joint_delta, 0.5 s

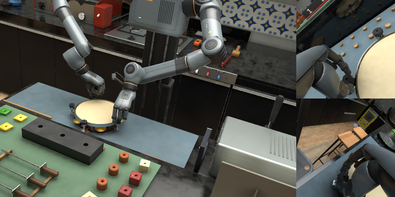R joints 45 73 -80 115 108 -42 -76, 374 -175 74, -2 3 -100, -27 96 4, 7, tips 15 30 123, 25 64 124, 6 44 68, -13 40 61. L joints 58 34 -99 99 14 -69 111, 523 6 74, 4 0 -100, -100 -8 -4, 8, tips 17 -29 123, 25 -63 124, 6 -44 68, -13 -40 61. Torso joints 937. Base. Camera 1590 374 815, -85 -20 -48, -30 94 14

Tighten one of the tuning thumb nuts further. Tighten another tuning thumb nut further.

R472557446578288701847493t506523492i498478491m500501496r500501496 L535567453504457727352492t503476492i498522491m500499496r500499496 B500500500
